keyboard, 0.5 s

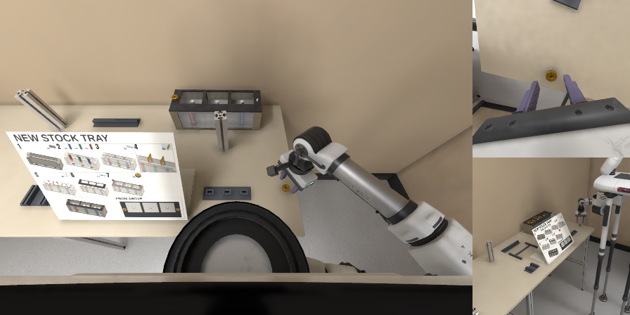R 178 564 258, 0 100 0, -50 0 87, 48. Base. Head 0 57. Camera 613, 0 84 54, 100 0 0

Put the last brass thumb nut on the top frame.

> f29 x1
